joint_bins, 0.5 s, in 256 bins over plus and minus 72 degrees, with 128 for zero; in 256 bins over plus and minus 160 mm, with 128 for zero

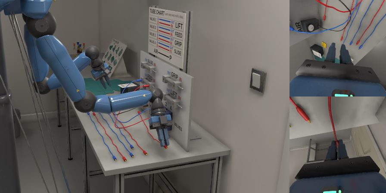R joints 2 20 77 -35 -94 84, 556 -360 74, 0 -57 -82, 100 0 0, 11. L joints -16 -3 133 -22 -109 100, 439 197 198, 40 25 -88, -91 -3 -42, 19. Torso joints 740. Base. Camera -19 -1599 734, 34 89 -31, 94 -35 2

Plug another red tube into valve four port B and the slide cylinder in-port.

127 128 128 128 127 128 1 129 128 128 129 129 127 50 128 128 60 128
